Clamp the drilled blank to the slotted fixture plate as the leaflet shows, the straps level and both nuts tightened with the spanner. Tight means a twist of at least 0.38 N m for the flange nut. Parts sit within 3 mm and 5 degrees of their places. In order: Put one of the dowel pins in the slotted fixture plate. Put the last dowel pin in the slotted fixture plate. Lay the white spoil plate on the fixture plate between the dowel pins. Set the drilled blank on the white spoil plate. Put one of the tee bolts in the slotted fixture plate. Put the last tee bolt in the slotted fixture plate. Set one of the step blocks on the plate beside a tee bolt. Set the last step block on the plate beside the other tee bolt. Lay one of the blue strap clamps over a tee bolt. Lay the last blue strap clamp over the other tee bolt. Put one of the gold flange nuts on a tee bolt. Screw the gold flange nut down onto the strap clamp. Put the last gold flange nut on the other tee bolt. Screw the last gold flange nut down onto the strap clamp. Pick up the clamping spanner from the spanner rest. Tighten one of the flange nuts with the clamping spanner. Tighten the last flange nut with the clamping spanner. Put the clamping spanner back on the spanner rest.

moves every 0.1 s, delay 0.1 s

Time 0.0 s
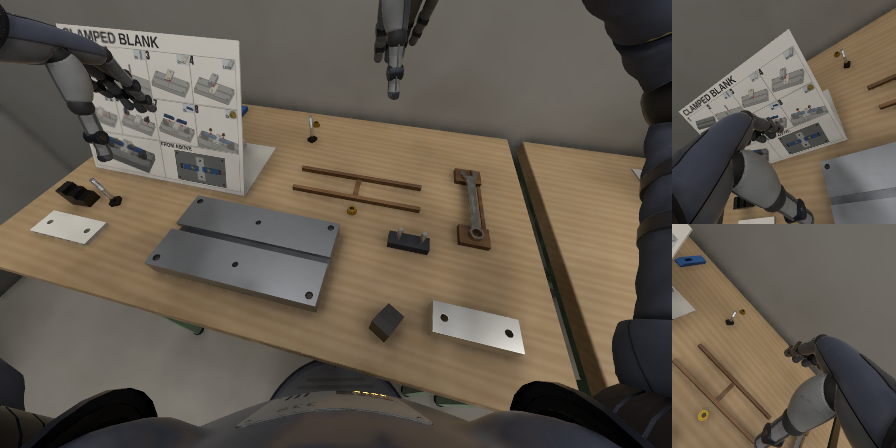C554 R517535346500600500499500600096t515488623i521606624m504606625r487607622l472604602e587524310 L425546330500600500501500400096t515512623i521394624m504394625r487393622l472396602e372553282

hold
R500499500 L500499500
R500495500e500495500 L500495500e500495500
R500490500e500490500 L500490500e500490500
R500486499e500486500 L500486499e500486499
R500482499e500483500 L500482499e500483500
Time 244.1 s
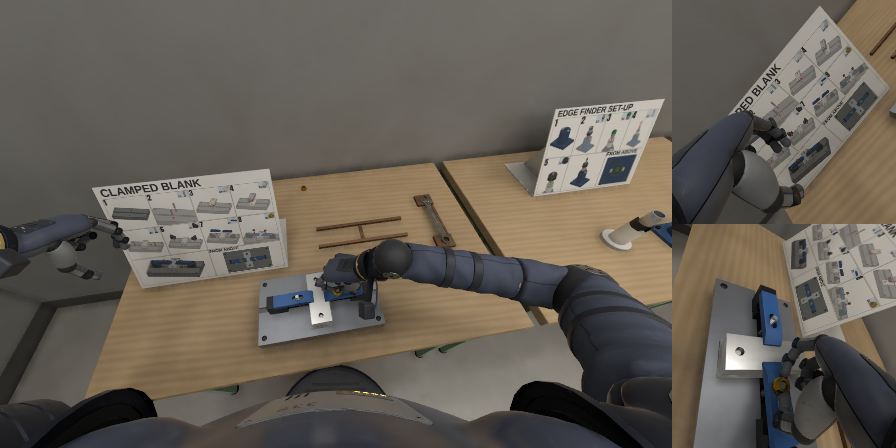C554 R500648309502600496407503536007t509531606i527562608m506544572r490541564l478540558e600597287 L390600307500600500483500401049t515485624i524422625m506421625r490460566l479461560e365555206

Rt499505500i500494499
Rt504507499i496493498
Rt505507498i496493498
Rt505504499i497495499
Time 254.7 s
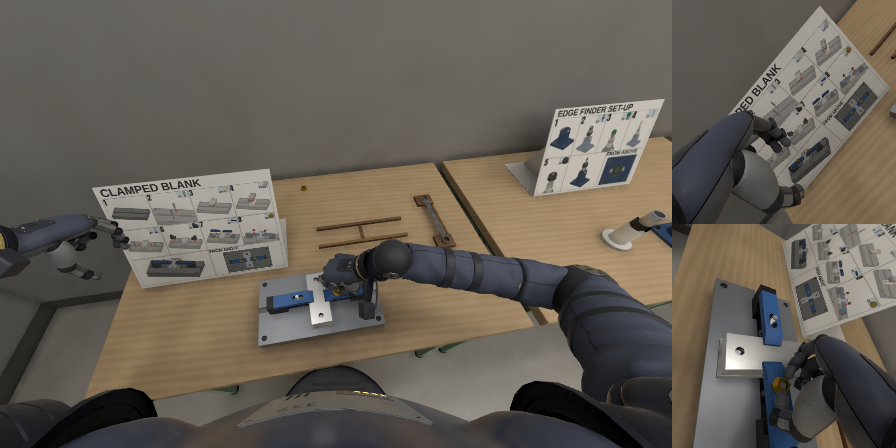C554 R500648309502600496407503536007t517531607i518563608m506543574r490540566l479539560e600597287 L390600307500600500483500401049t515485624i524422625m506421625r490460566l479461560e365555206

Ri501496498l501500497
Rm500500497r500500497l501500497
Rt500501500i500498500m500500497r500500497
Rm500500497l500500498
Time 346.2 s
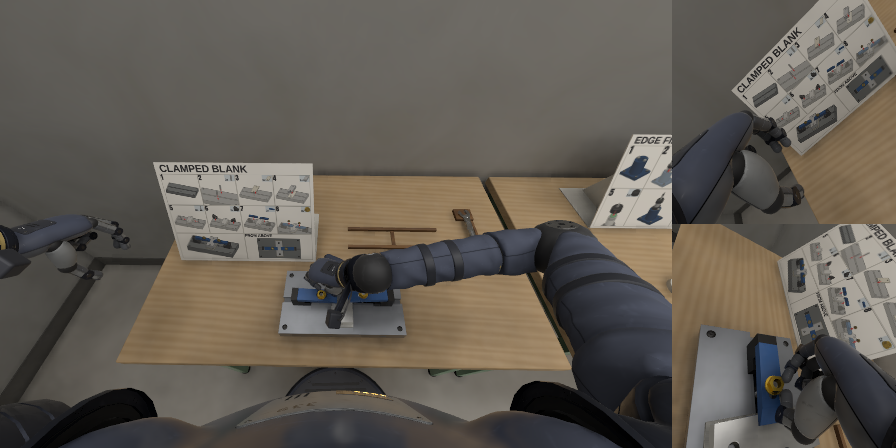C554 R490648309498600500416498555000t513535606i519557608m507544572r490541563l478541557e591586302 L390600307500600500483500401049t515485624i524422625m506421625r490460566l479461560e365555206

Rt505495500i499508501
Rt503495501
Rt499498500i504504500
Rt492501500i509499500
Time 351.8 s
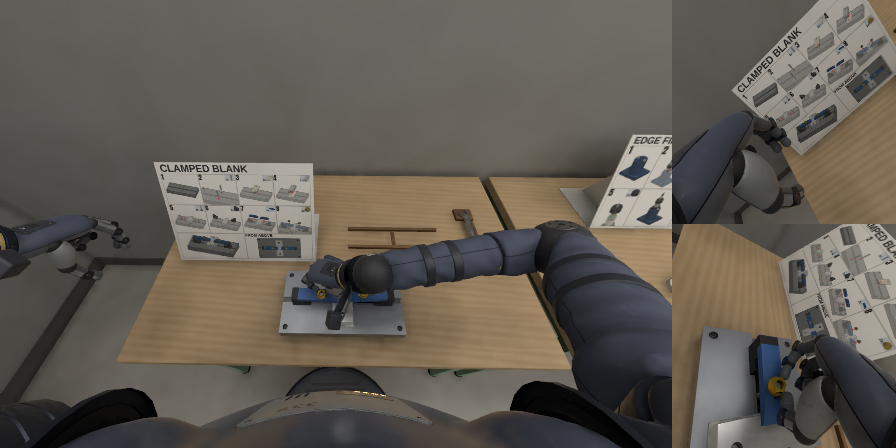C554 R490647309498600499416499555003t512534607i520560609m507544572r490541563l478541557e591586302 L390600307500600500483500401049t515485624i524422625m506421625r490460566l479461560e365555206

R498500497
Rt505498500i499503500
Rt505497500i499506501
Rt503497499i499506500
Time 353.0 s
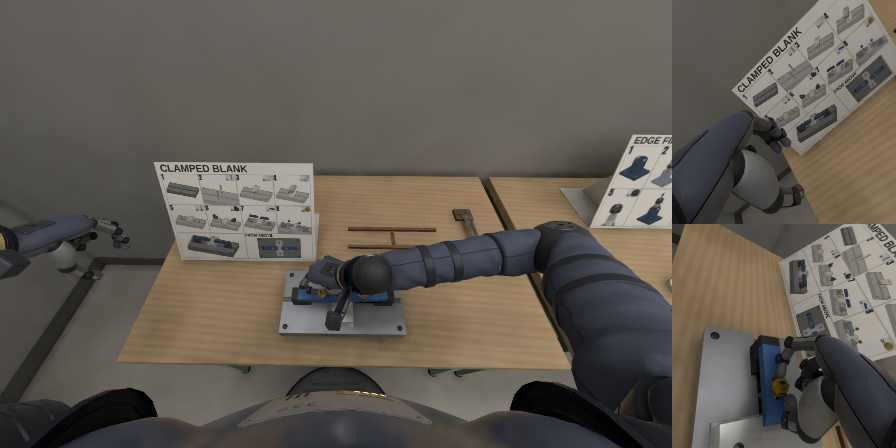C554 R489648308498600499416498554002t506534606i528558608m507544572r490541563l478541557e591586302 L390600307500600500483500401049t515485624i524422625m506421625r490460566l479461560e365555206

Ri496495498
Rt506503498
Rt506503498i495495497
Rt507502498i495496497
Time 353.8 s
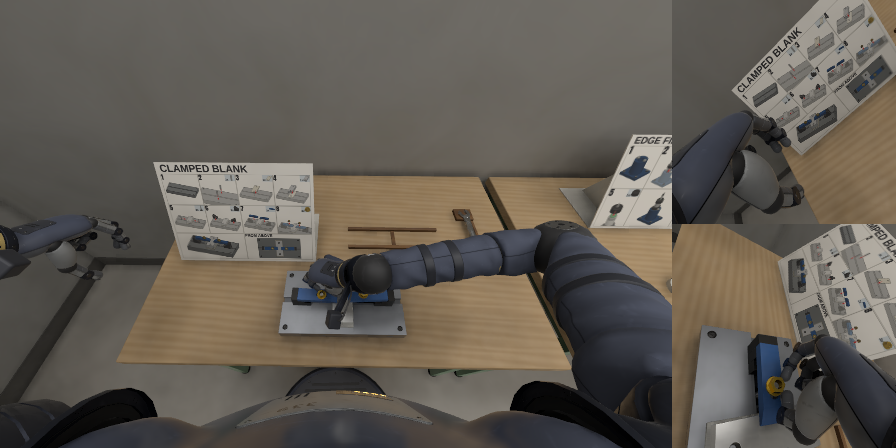C554 R490648309498600500416498555001t512535606i520558608m507544572r490541563l478541557e591586302 L390600307500600500483500401049t515485624i524422625m506421625r490460566l479461560e365555206

Rt505497501i499503501
Rt505496500i499506501
Rt505495500i499508501
Rt502497500i501505500
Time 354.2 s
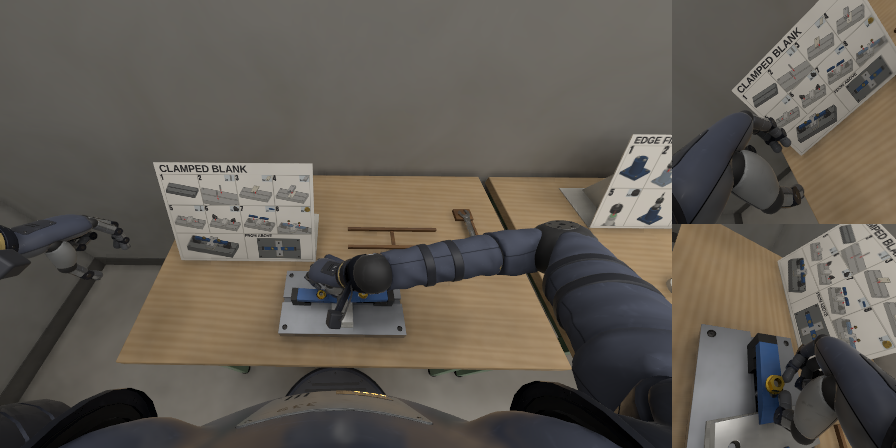C554 R490648309498600499416499554006t515532607i518561609m507544572r490541563l478541557e591586302 L390600307500600500483500401049t515485624i524422625m506421625r490460566l479461560e365555206

Rt495499500i506502500
Rt489502500i510498500
Rt489503500i510496500
Rt494504500i506495500
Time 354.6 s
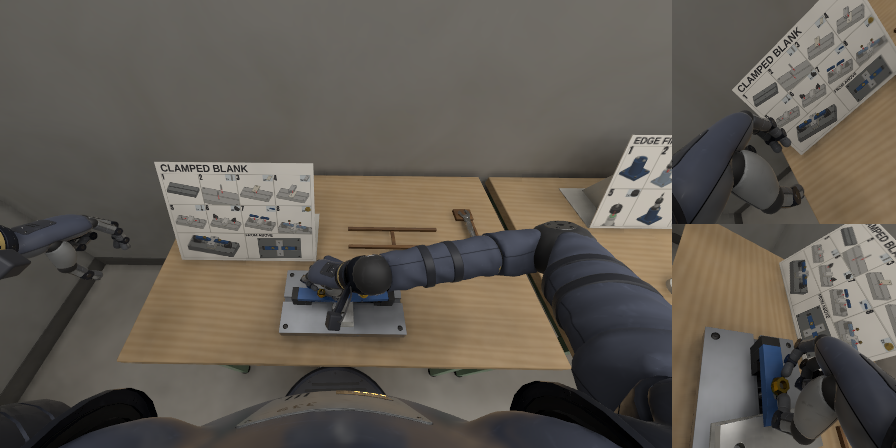C554 R489647308498600499416498554008t510531606i526563609m507544572r490541563l478541557e591586302 L390600307500600500483500401049t515485624i524422625m506421625r490460566l479461560e365555206

Rt500505500i500494499
Rt504507499i496492498
Rt505507499i495493498
Rt506505499
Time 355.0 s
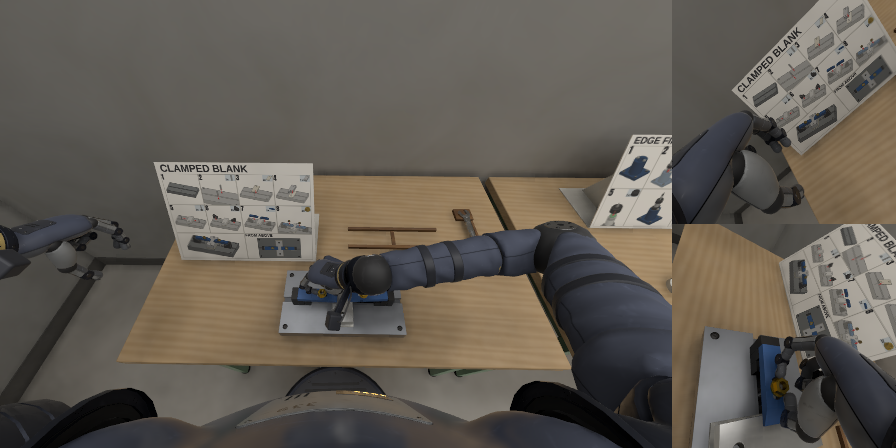C554 R489647308498600499416498554001t506535607i528558609m507544572r490541563l478541557e591586302 L390600307500600500483500401049t515485624i524422625m506421625r490460566l479461560e365555206

Rt506504498i496495497
Rt507504498i496495497
Rt507503497i495495496
Rt508504498i495495497
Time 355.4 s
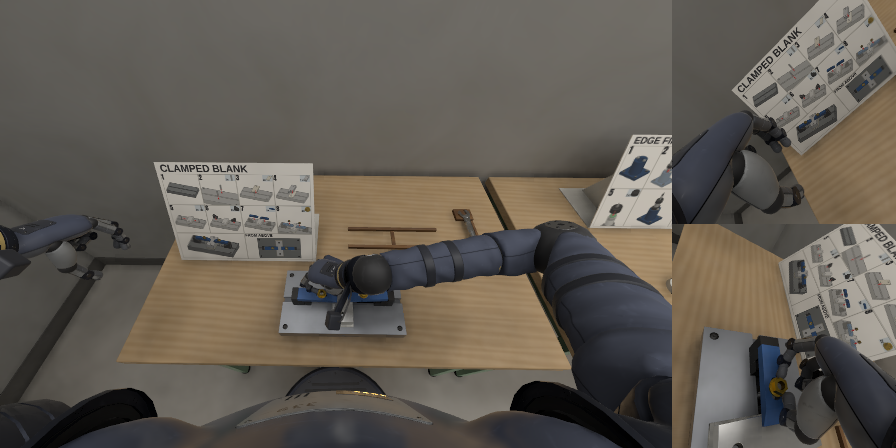C554 R489647308498600499416498554002t508535607i526559610m507544572r490541563l478541557e591586302 L390600307500600500483500401049t515485624i524422625m506421625r490460566l479461560e365555206

Rt508504498i495495497
Rt508504497i496495497
Rt508505497
hold
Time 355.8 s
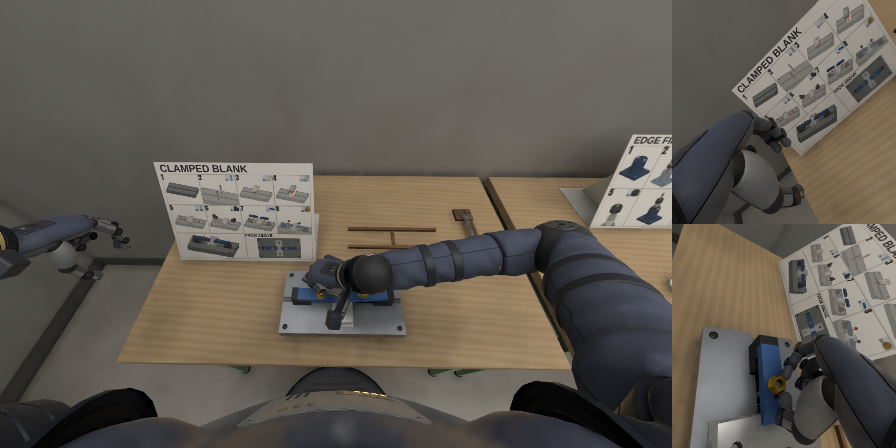C554 R490647309498600499416498554005t514533607i519561610m507544572r490541563l478541557e591586302 L390600307500600500483500401049t515485624i524422625m506421625r490460566l479461560e365555206

Rt504499499i499501499
Rt503498499i499504500
Rt501498499i500504500
Rt496499499i504502499
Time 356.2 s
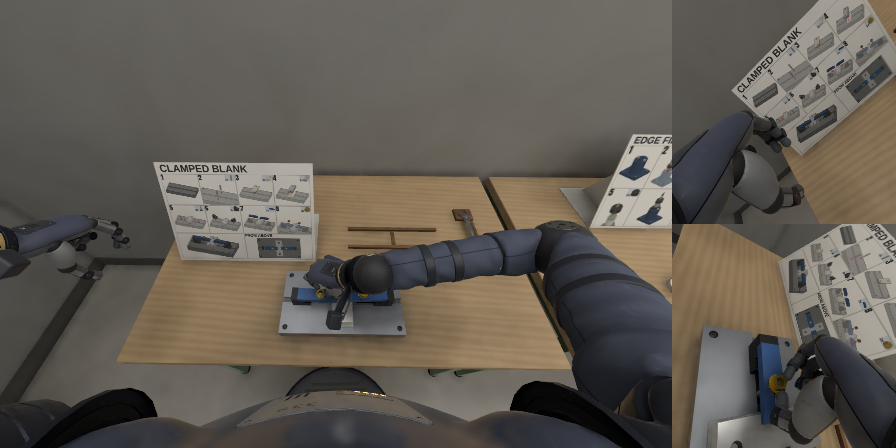C554 R490648308498600499416498554008t518531607i518563609m507544572r490541563l478541557e591586302 L390600307500600500483500401049t515485624i524422625m506421625r490460566l479461560e365555206

Rt491501500i509499500
Rt488502500i511496500
Rt491503500i507495500
Rt497504500i502494499
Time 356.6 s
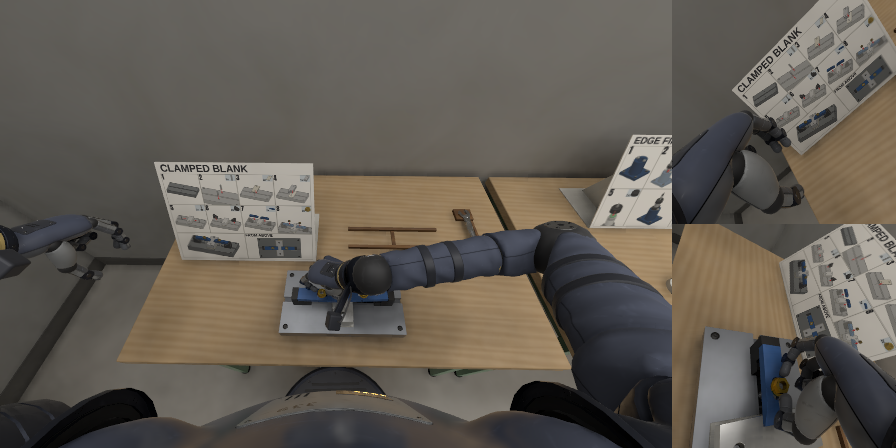C554 R489647308498600499416498554006t508532606i528562609m507544572r490541563l478541557e591586302 L390600307500600500483500401049t515485624i524422625m506421625r490460566l479461560e365555206

Rt502506499i497493498
Rt505507499i496493498
Rt506505499
R500501500i496495498
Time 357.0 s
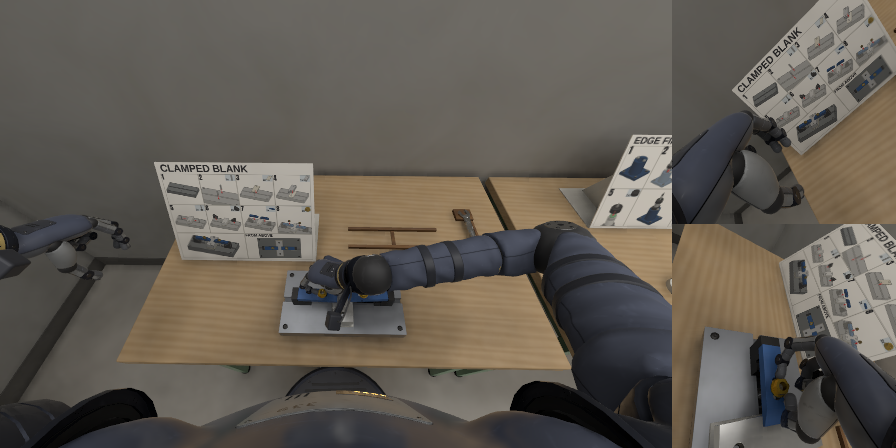C554 R489647308498600499416498554001t506535607i528558609m507544572r490541563l478541557e591586302 L390600307500600500483500401049t515485624i524422625m506421625r490460566l479461560e365555206

Rt506504498i495495497
Rt507504498i495495497
Rt508504498i495495497
Rt508504498i495495497
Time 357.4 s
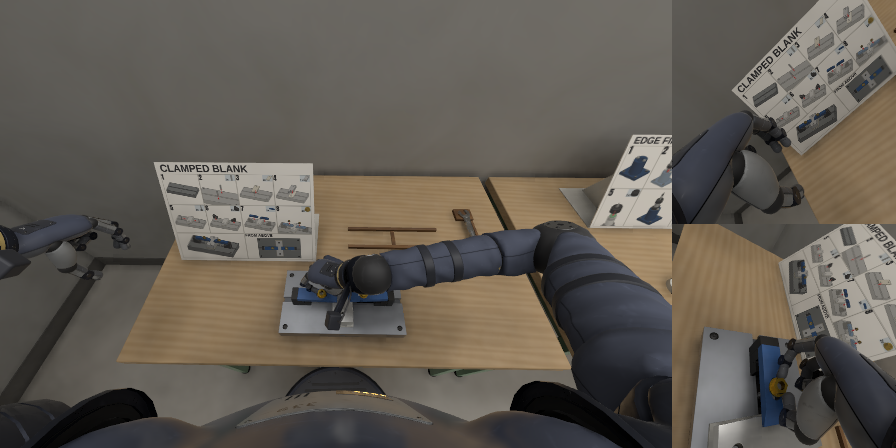C554 R489647308498600499416498554002t509534607i525559610m507544572r490541563l478541557e591586302 L390600307500600500483500401049t515485624i524422625m506421625r490460566l479461560e365555206

Rt508504498i495495497
Rt508504497
Rt507504498
Rt505498500i499502500
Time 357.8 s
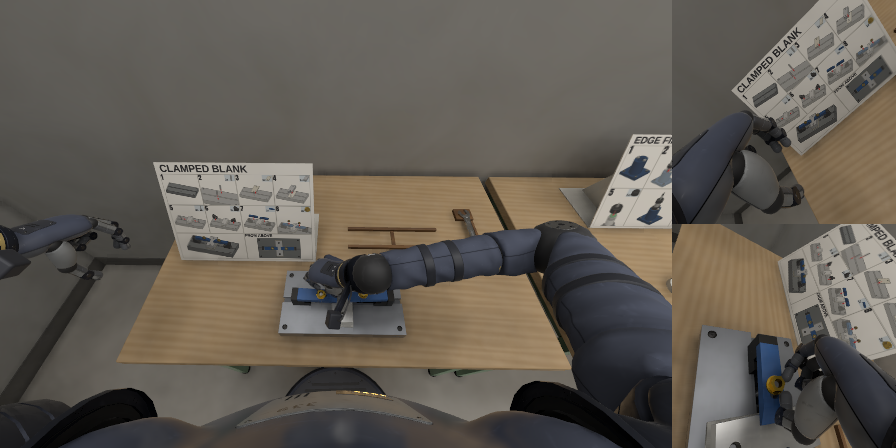C554 R490648309498600500416498555002t513534607i519558609m507544572r490541563l478541557e591586302 L390600307500600500483500401049t515485624i524422625m506421625r490460566l479461560e365555206

Rt505497500i499506500
Rt504497500
Rt499498499i502504500
Rt493500500i507500500
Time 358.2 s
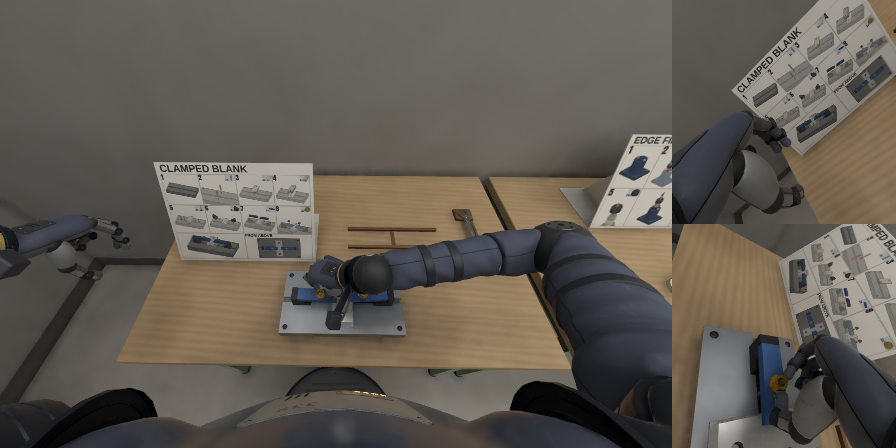C554 R489648308498600499416498554008t518530607i518564609m507544572r490541563l478541557e591586302 L390600307500600500483500401049t515485624i524422625m506421625r490460566l479461560e365555206

Rt489502500i511497500
Rt489503500i509496500
Rt494504500i504495500
Rt501506499i499494499
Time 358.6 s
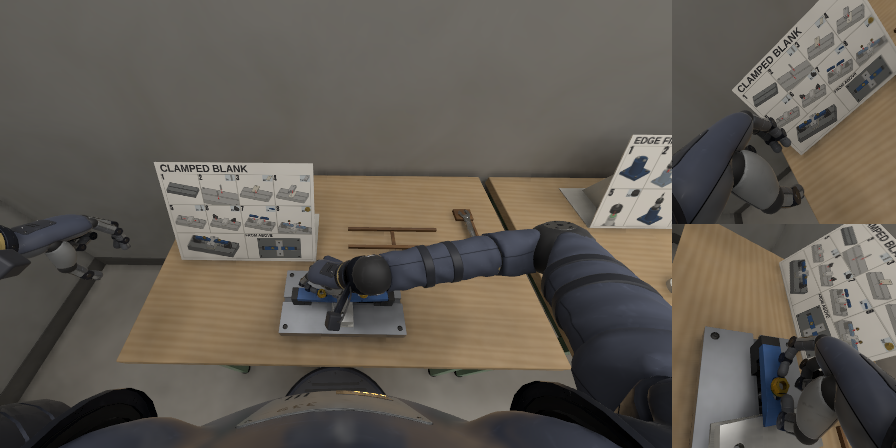C554 R489648308498600499416498554005t506532606i529561609m507544572r490541563l478541557e591586302 L390600307500600500483500401049t515485624i524422625m506421625r490460566l479461560e365555206

Rt505507499i496493498
Rt506505499i496494498
hold
Rt505503498i496495497
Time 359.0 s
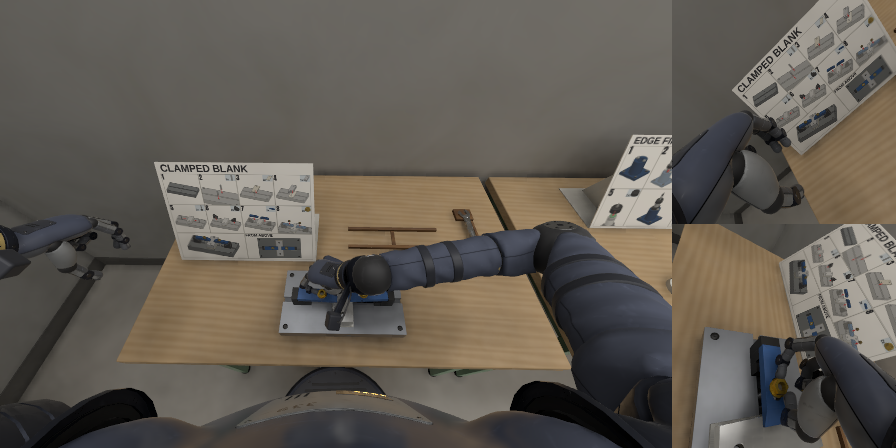C554 R489648308498600499416498554000t507536607i527558609m507544572r490541563l478541557e591586302 L390600307500600500483500401049t515485624i524422625m506421625r490460566l479461560e365555206

Rt506503498i496495497
Rt507503498i495496497
Rt508503498i495496497
Rt508503498i495496497
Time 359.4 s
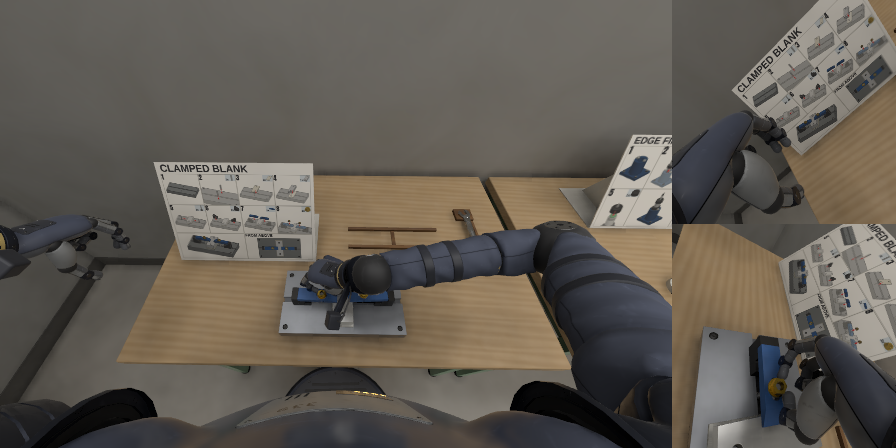C554 R489648309498600499416498554001t510535606i523559609m507544572r490541563l478541557e591586302 L390600307500600500483500401049t515485624i524422625m506421625r490460566l479461560e365555206

Rt508503498
Rt508503498
Rt506497500i499502501
Rt506496500i499505501
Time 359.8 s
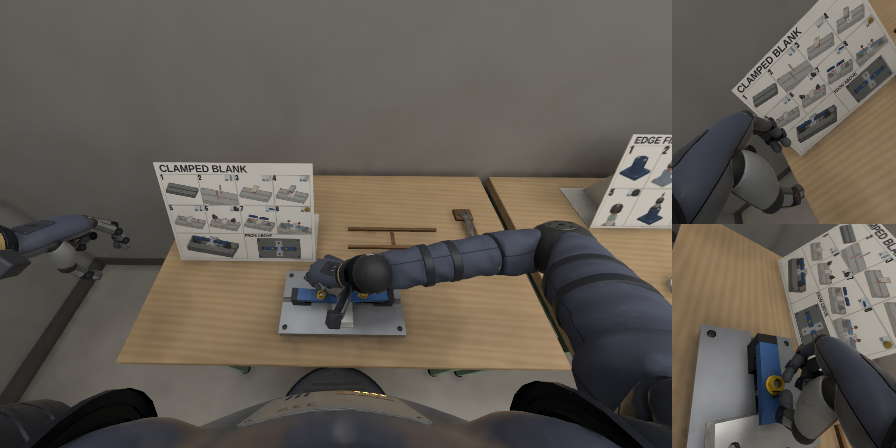C554 R490648309498600500416499555001t514535606i519557607m507544572r490541563l478541557e591586302 L390600307500600500483500401049t515485624i524422625m506421625r490460566l479461560e365555205

Rt505495500i499508501
Rt502497500i500506500
Rt497499500i505502500
Rt490501500i509498500
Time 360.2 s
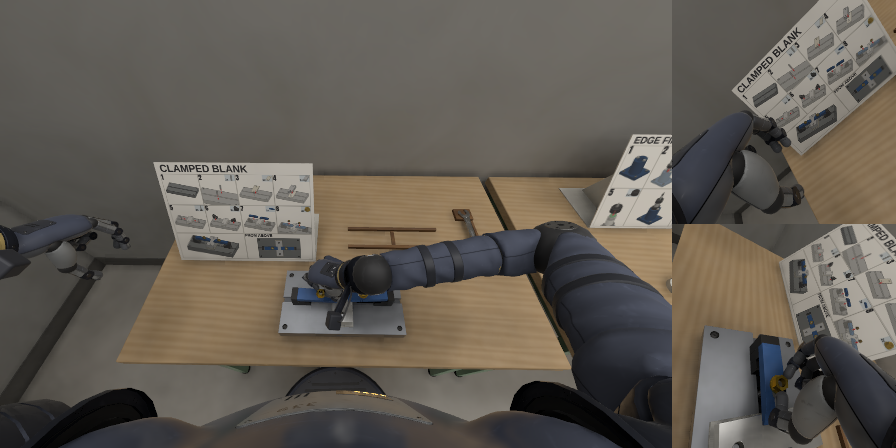C554 R489648308498600499416498554009t517530606i518565608m507544572r490541563l478541557e591586302 L390600307500600500483500401049t515485624i524422625m506421625r490460566l479461560e365555206

Rt488503500i510496500
Rt492504500i506495500
Rt498505500i501494500
Rt504507499i497493499
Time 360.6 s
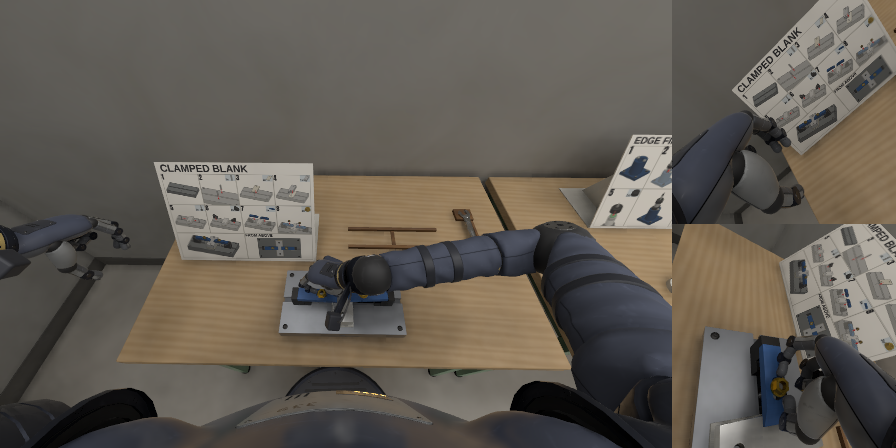C554 R489648308498600499416498554005t506532606i529561608m507544572r490541563l478541557e591586302 L390600307500600500483500401049t515485624i524422625m506421625r490460566l479461560e365555206

R500500500t506507499i496493498
Rt505505499
Rt506504498i496495497
Rt506503498i495495497
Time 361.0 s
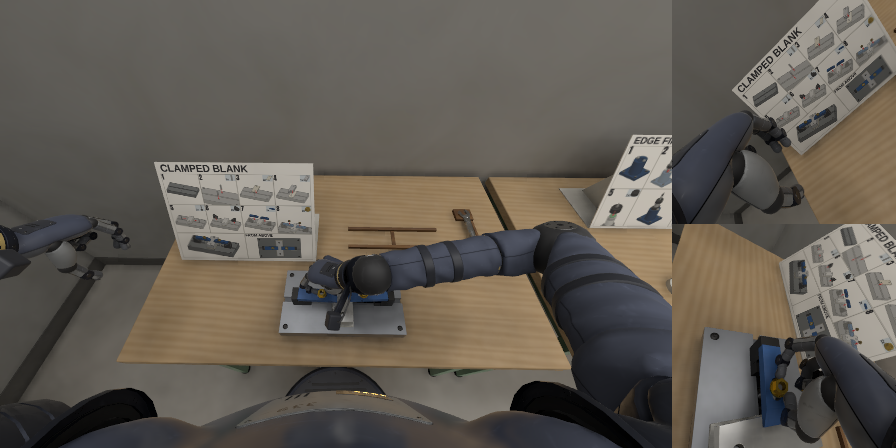C554 R489647308498600499416498554001t507535607i528558609m507544572r490541563l478541557e591586302 L390600307500600500483500401049t515485624i524422625m506421625r490460566l479461560e365555206

Rt507503498i495496497
Rt507503498i495496497
Rt508503498i496496497
Rt508503498i496496498
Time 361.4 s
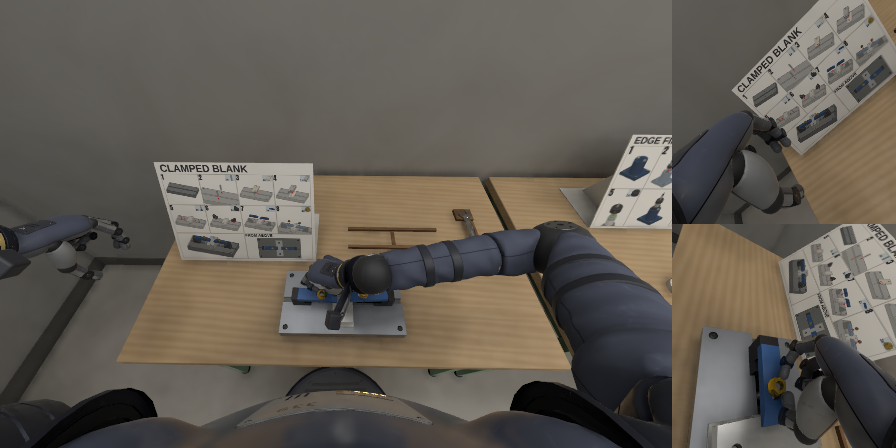C554 R489648309498600499416498554001t510535606i522559609m507544572r490541563l478541557e591586302 L390600307500600500483500401049t515485624i524422625m506421625r490460566l479461560e365555206

Rt508503498
Rt507503498
Rt505497500i499504500
Rt505495500i499507501
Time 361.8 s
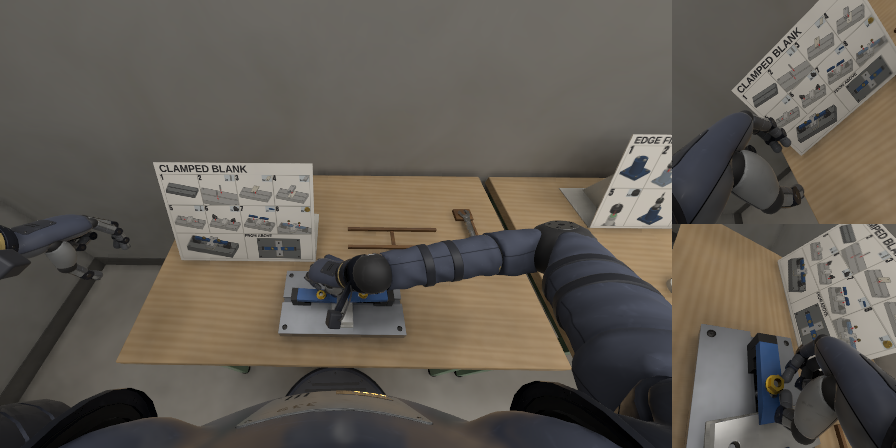C554 R490648309498600499416499555001t514535606i519557608m507544572r490541563l478541557e591586302 L390600307500600500483500401049t515485624i524422625m506421625r490460566l479461560e365555205

Ri499507501
Rt500498500i503504500
Rt493501500i508500500
Rt488502500i510497500
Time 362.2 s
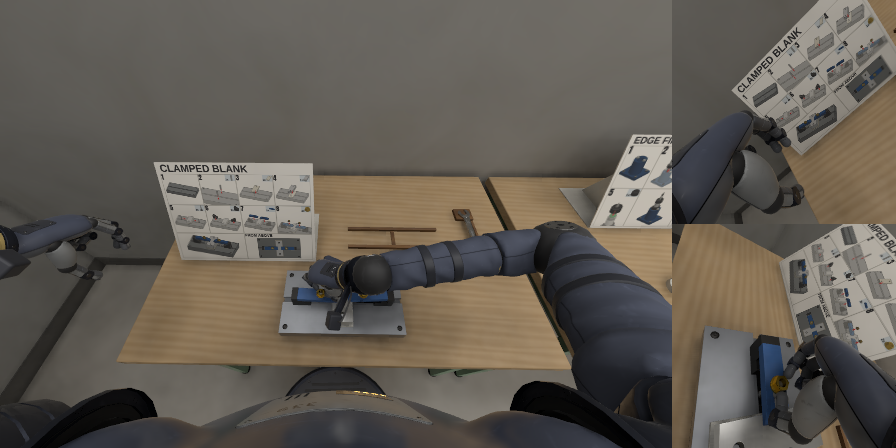C554 R489648308498600499416498554009t517530606i518564609m507544572r490541563l478541557e591586302 L390600307500600500483500401049t515485624i524422625m506421625r490460566l479461560e365555206

Rt490503500i508495500
Rt496504500i503495500
Rt502506500i498494499
Rt505507499i496493498
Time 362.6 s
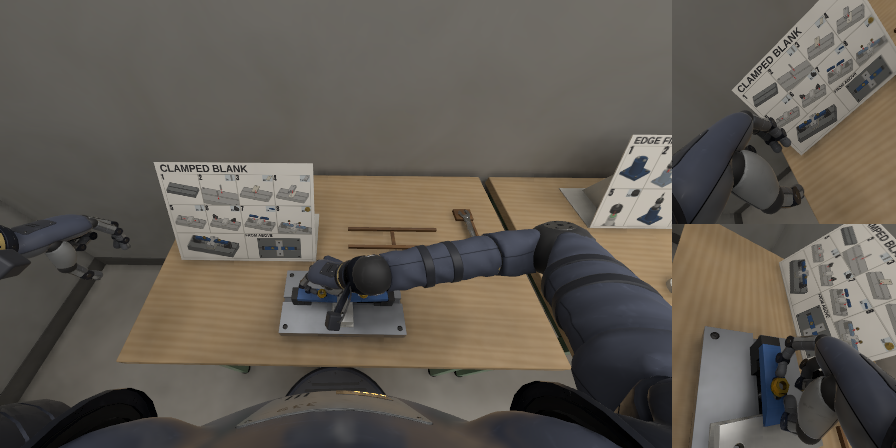C554 R489648308498600499416498554004t506533606i529560609m507544572r490541563l478541557e591586302 L390600307500600500483500401049t515485624i524422625m506421625r490460566l479461560e365555206

Rt505505499i496494498
Rt506505498
Ri496495497
Rt507504498i495495497
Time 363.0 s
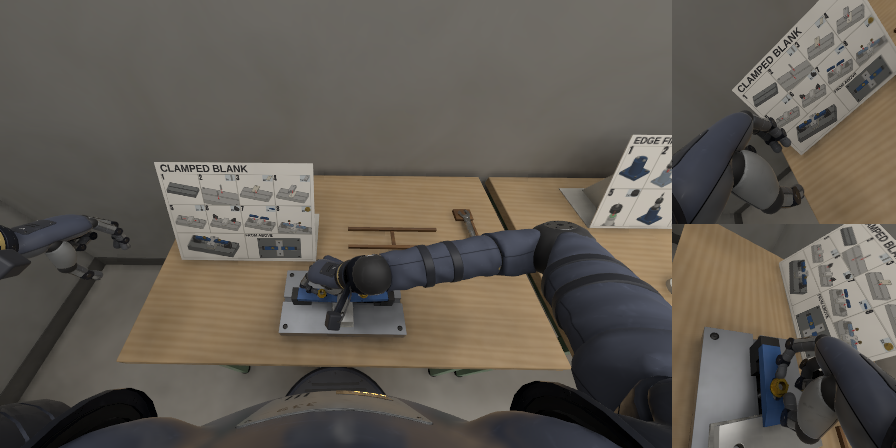C554 R489647308498600499416498554001t508535607i527558610m507544572r490541563l478541557e591586302 L390600307500600500483500401049t515485624i524422625m506421625r490460566l479461560e365555206

Rt507504498i495496497
Rt508504497i495496497
Rt509504497i496496497
Ri497495497
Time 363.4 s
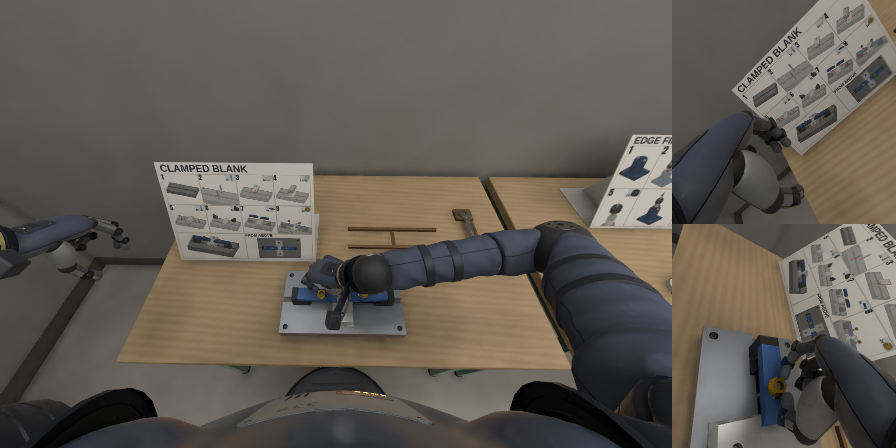C554 R489647309498600499416498554003t510534607i522560609m507544572r490541563l478541557e591586302 L390600307500600500483500401049t515485624i524422625m506421625r490460566l479461560e365555206

Rt507504498
Rt505498500i499502500
Rt505497500i499505501
Rt505496500i499507501
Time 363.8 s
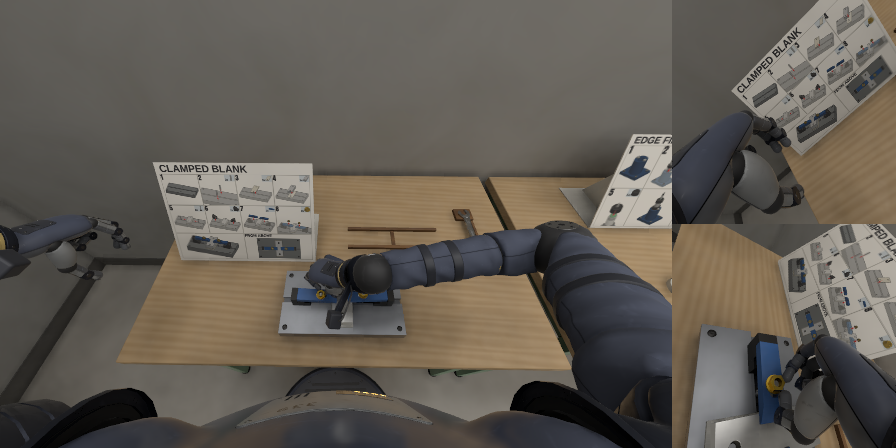C554 R490648309498600499416498555003t514533606i518559608m507544572r490541563l478541557e591586302 L390600307500600500483500401049t515485624i524422625m506421625r490460566l479461560e365555206

R498500497t502498499i501505500
Rt494500500i506501500
Rt489502500i510497500
Rt488503500i510495500
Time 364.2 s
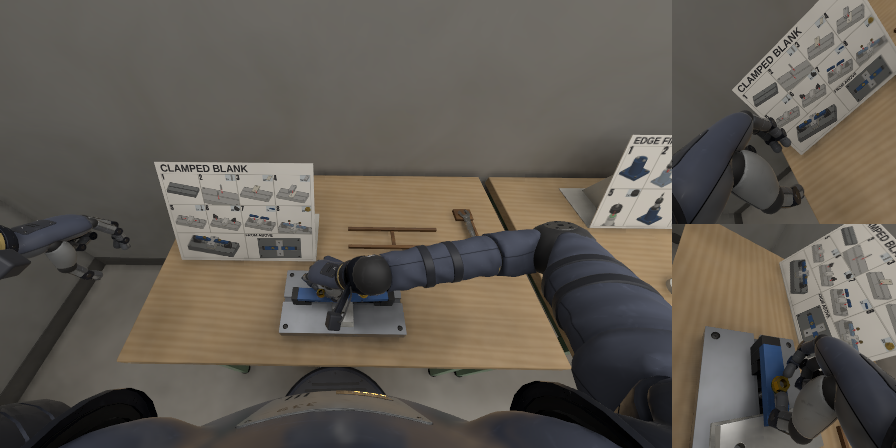C554 R489648308498600499416498554009t514530606i522564609m507544572r490541563l478541557e591586302 L390600307500600500483500401049t515485624i524422625m506421625r490460566l479461560e365555206

Rt493504500i505495499
Rt500505500i500494499
Rt504507499i496493498
Rt506507498i496493498
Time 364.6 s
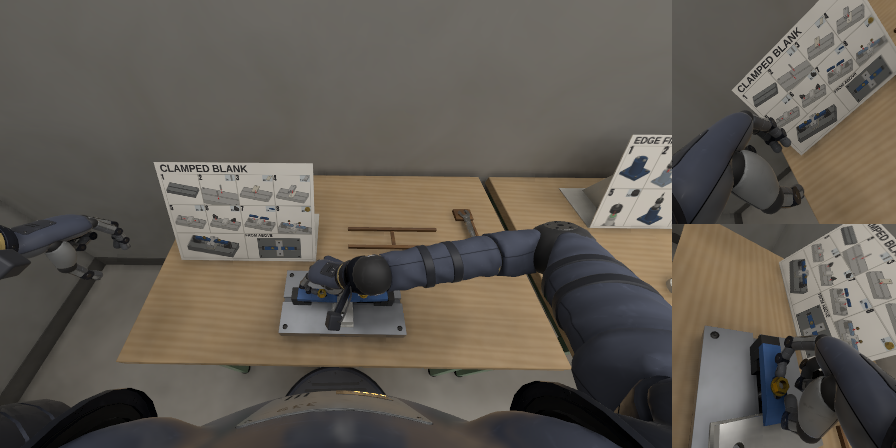C554 R489648308498600499416498554001t506535607i528558608m507544572r490541563l478541557e591586302 L390600307500600500483500401049t515485624i524422625m506421625r490460566l479461560e365555206

Rt506504498i496495498
hold
Rt506504498i495495497
Rt507504498i495496497
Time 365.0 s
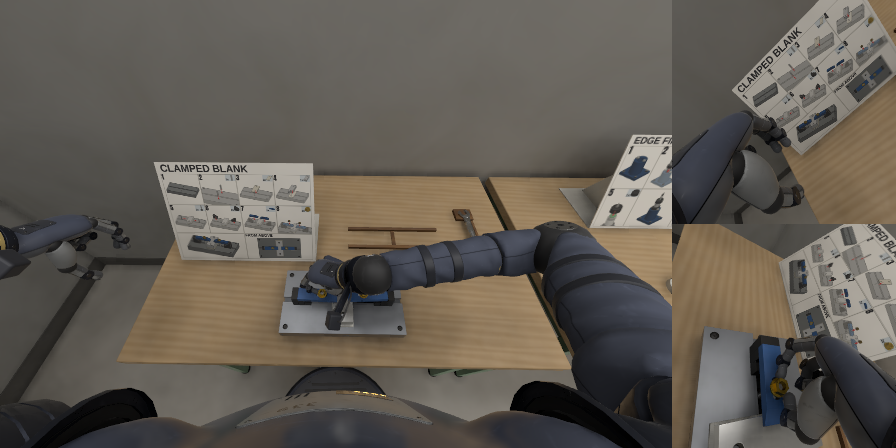C554 R489648308498600499416498554002t508534607i527558609m507544572r490541563l478541557e591586302 L390600307500600500483500401049t515485624i524422625m506421625r490460566l479461560e365555206

Rt508504497i495496497
Rt509504497i495495497
Rt508505497i496494497
R499501499t508505497
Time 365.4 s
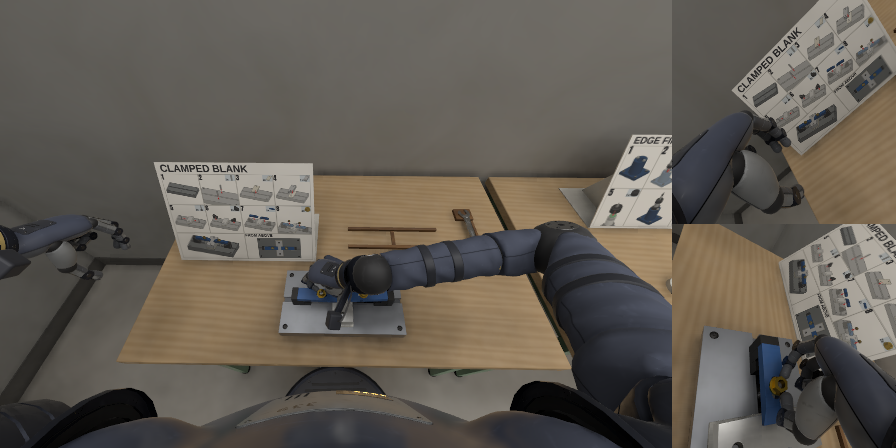C554 R490648309498600499416498554005t512533608i520561609m507544572r490541563l478541557e591586302 L390600307500600500483500401049t515485624i524422625m506421625r490460566l479461560e365555206

hold
Rt504500498i500501499
Rt503499498i499504499
Rt501499499i500504500
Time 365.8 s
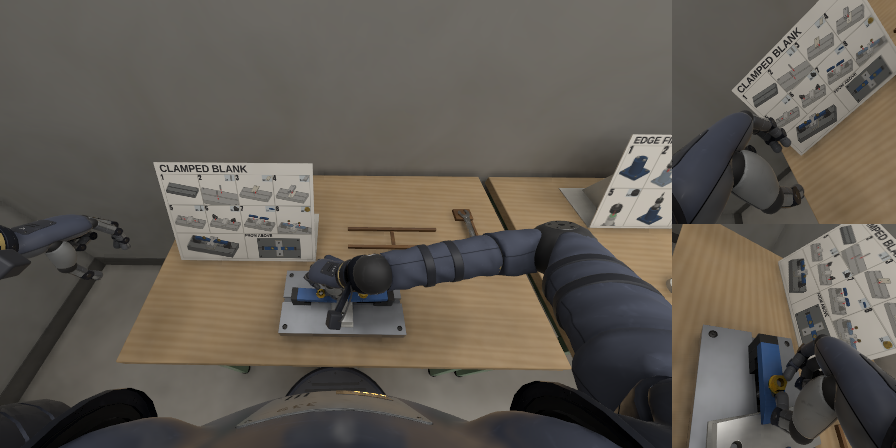C554 R490648309498600499416498554006t517531607i518561609m507544572r490541563l478541557e591586302 L390600307500600500483500401049t515485624i524422625m506421625r490460566l479461560e365555206

Rt496499499i504502500
Rt491501500i509499500
Rt488502500i511496500
Rt491503500i507495500
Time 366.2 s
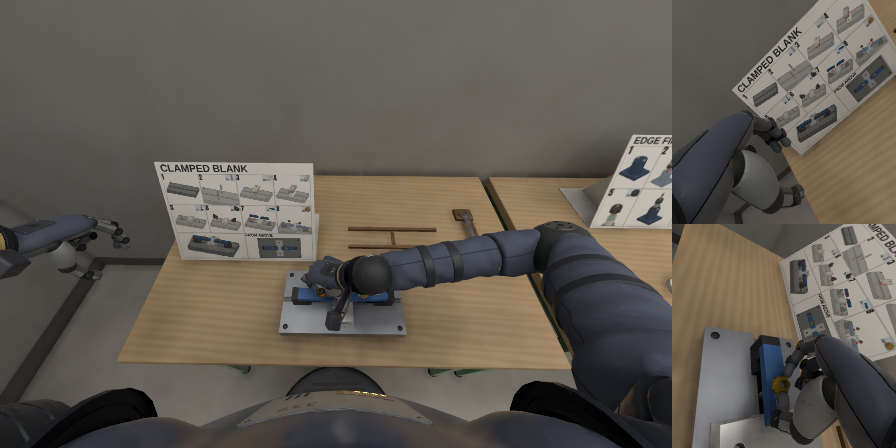C554 R489648308498600499416498554009t514530606i522564609m507544572r490541563l478541557e591586302 L390600307500600500483500401049t515485624i524422625m506421625r490460566l479461560e365555206

Rt497504500i502494500
Rt503506499i497493499
Rt505508499i495493498
Rt506506499
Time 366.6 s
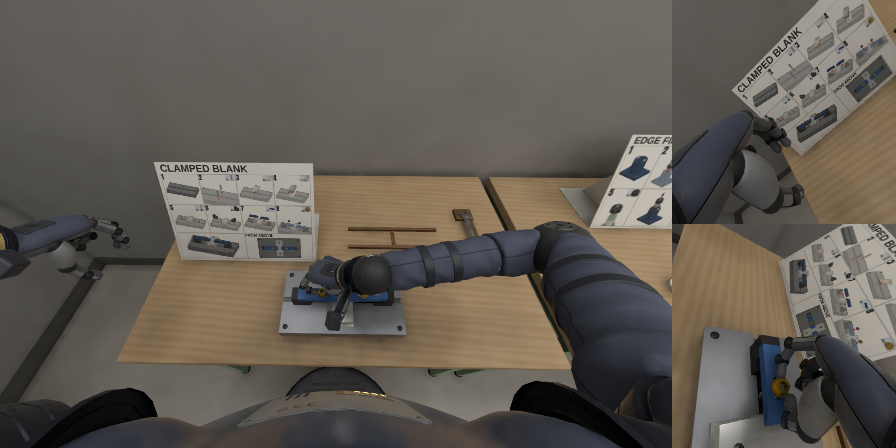C554 R489648308498600499416498554002t506534607i528558609m507544572r490541563l478541557e591586302 L390600307500600500483500401049t515485624i524422625m506421625r490460566l479461560e365555206

Ri496495497
Rt507505498
Rt507504497i496495496
Rt508504497i496496497
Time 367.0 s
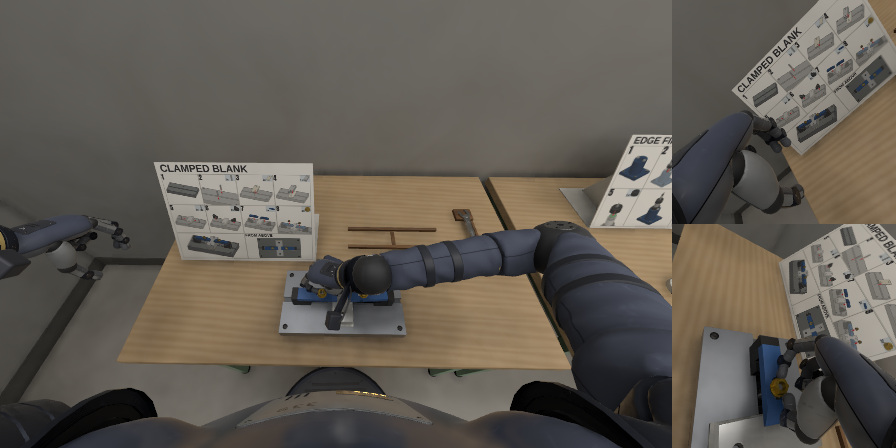C554 R489648309498600499416498554002t508534608i526559610m507544572r490541563l478541557e591586302 L390600307500600500483500401049t515485624i524422625m506421625r490460566l479461560e365555206

Rt509504497i495496497
Ri495496497
Rt508504497
Ri498496498
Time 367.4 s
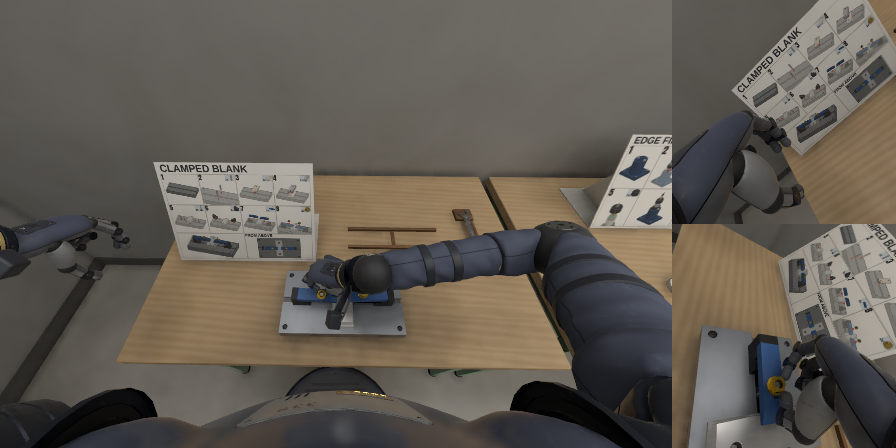C554 R490648309498600499416498555003t513534607i519559608m507544572r490541563l478541557e591586302 L390600307500600500483500401049t515485624i524422625m506421625r490460566l479461560e365555206

Rt505498500i499502501
Rt505497500i499506501
Rt504496500i499507501
Rt500498499i502504500
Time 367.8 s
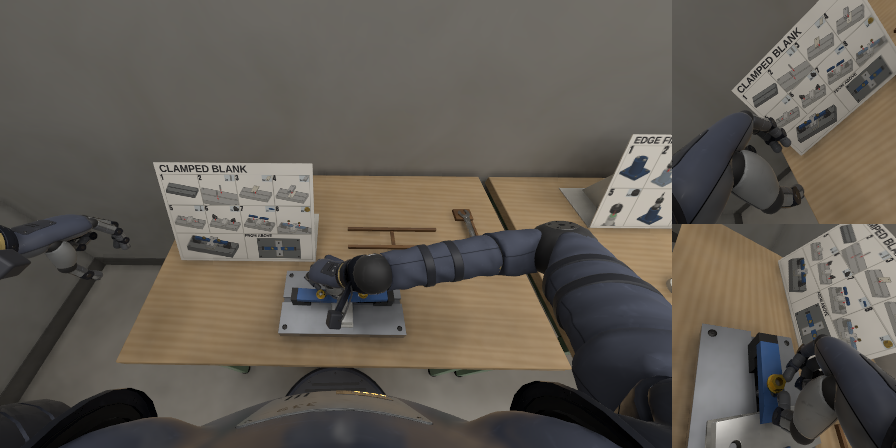C554 R490648309498600499416498554007t517531607i518562609m507544572r490541563l478541557e591586302 L390600307500600500483500401049t515485624i524422625m506421625r490460566l479461560e365555206

Rt493500500i507500500
Rt489502500i511497500
Rt489503500i509496500
Rt494504500i504495500
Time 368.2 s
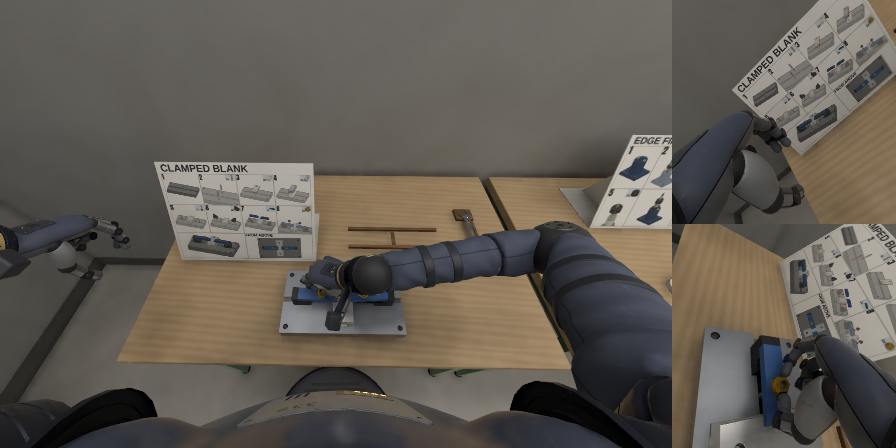C554 R489648308498600499416498554008t511530607i524563609m507544572r490541563l478541557e591586302 L390600307500600500483500401049t515485624i524422625m506421625r490460566l479461560e365555206

Rt501506499i499494498
Rt505507499i496492498
Rt506506499i496494498
Rt505504499
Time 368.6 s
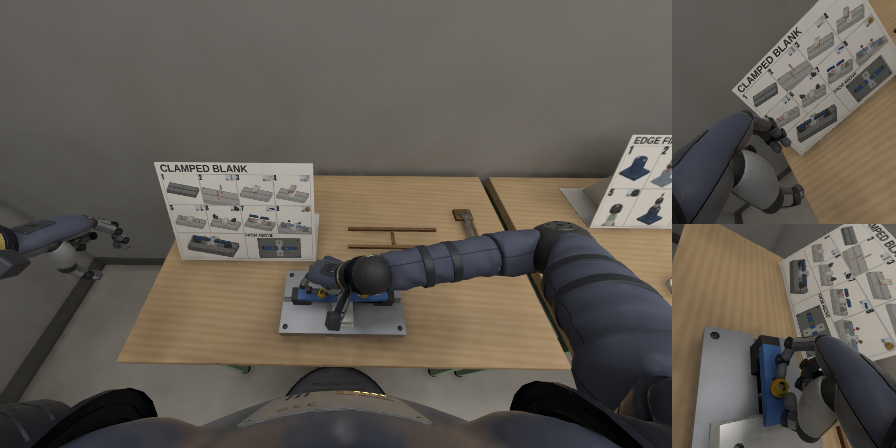C554 R489648308498600499416498554001t507535606i528558608m507544572r490541563l478541557e591586302 L390600307500600500483500401049t515485624i524422625m506421625r490460566l479461560e365555206

Rt505503498i496495497
Rt506503498i496496497
Rt507502498i495496497
Rt508502498i495496497
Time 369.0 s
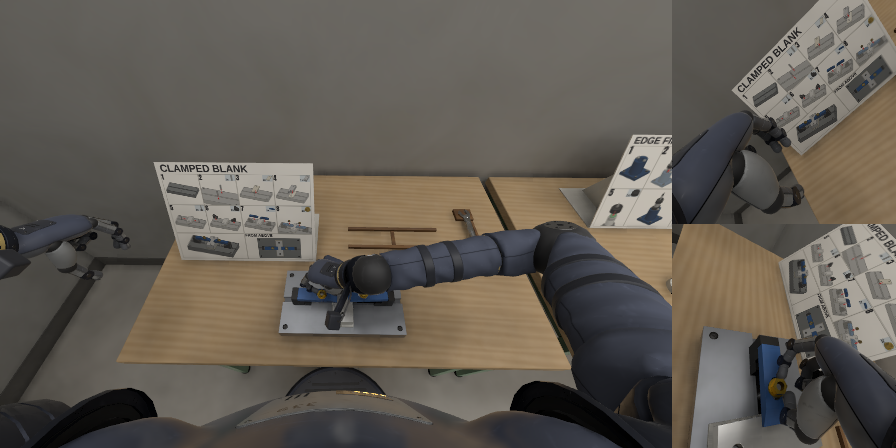C554 R489648309498600499416498554001t509536606i525558609m507544572r490541563l478541557e591586302 L390600307500600500483500401049t515485624i524422625m506421625r490460566l479461560e365555206

Rt508502498i495496498
Rt508503498
Rt507503499
Rt506497501i499503501
